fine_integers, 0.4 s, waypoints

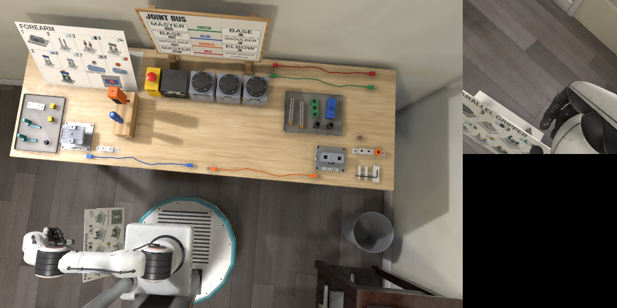R 47 588 433, 1 -51 -86, -8 86 -50, 16, tips 25 40 155, 24 94 157, 9 61 105, -14 57 94, -31 56 85. Base. Camera 319 -272 2205, 14 1 -99, 5 -100 0
4679,58846,43325,1211,-30160,8190,1636,2457,3999,15464,2422,9402,15669,861,6126,10492,-1380,5701,9413,-3068,5585,8466,0,0,0

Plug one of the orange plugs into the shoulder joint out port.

9158,58008,58156,981,-29783,7537,1634,2461,4042,15464,2465,9393,15693,833,6151,10479,-1382,5706,9429,-2986,5583,8427,0,4,-1
